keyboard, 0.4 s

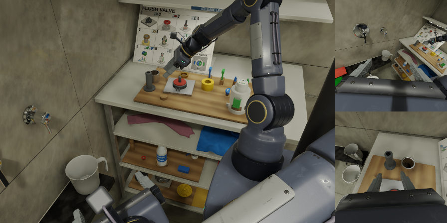R -12 605 1029, -66 75 2, 3 0 100, 52. L -104 412 269, -42 44 80, 83 -17 53, 110. Base. Camera 707, -1 63 78, 100 1 0

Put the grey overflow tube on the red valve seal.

R> a62 r19 s1 q2 j7
